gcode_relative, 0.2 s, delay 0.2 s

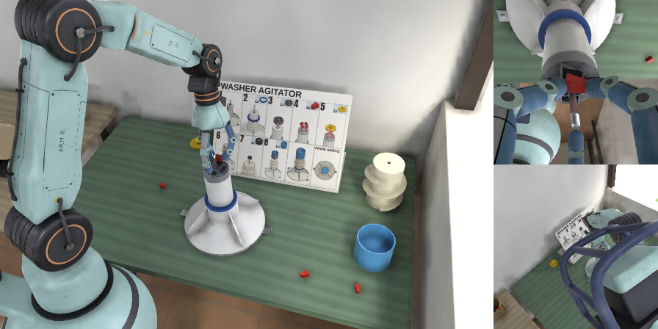R 356 -182 255, -23 -12 -97, -43 -88 21, 47, tips 0 -18 147, 15 10 146, -52 30 147. Base. Camera -355 -545 976, 67 27 -69, 31 -95 -7

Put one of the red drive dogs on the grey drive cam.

G91 G1 X-0.1 Y0.2 Z-1.6 A1.0 B1.0 C1.5 S32.0
